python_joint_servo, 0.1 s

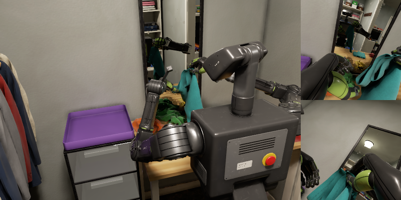R joints 79 48 -61 119 20 -37 64, 555 -58 1229, 72 49 -50, 41 27 87, 0, tips 18 47 121, 15 62 126, 4 56 125, -13 52 122, -28 53 109. L joints 49 13 -19 113 33 -80 68, 562 40 1143, 29 -78 -55, -96 -23 -18, 44, tips 15 -18 124, 21 -76 125, 4 -76 125, -12 -77 122, -27 -79 110. Torso joints 405. Base. Camera -544 412 1580, 90 -19 -40, -24 -97 -6
right.servo_j([1.373, 0.832, -1.066, 2.069, 0.353, -0.645, 1.114])
right.gripper.move(0.000)
right.move_thumb(0.018, 0.047, 0.121)
right.move_index(0.015, 0.062, 0.126)
right.move_middle(0.004, 0.056, 0.125)
right.move_ring(-0.013, 0.052, 0.122)
right.move_little(-0.028, 0.053, 0.109)
left.servo_j([0.856, 0.231, -0.323, 1.976, 0.579, -1.403, 1.188])
left.gripper.move(0.044)
left.move_thumb(0.015, -0.018, 0.124)
left.move_index(0.021, -0.076, 0.125)
left.move_middle(0.004, -0.076, 0.125)
left.move_ring(-0.012, -0.077, 0.122)
left.move_little(-0.027, -0.079, 0.110)
torso.move(0.405)
base.move(0.000, 0.000, 0.000)

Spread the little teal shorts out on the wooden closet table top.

right.servo_j([1.371, 0.832, -1.065, 2.070, 0.351, -0.645, 1.114])
right.move_thumb(0.019, 0.069, 0.109)
right.move_index(0.020, 0.039, 0.117)
right.move_middle(0.005, 0.049, 0.120)
left.servo_j([0.845, 0.204, -0.355, 1.957, 0.538, -1.374, 1.196])
left.move_ring(-0.012, -0.078, 0.122)
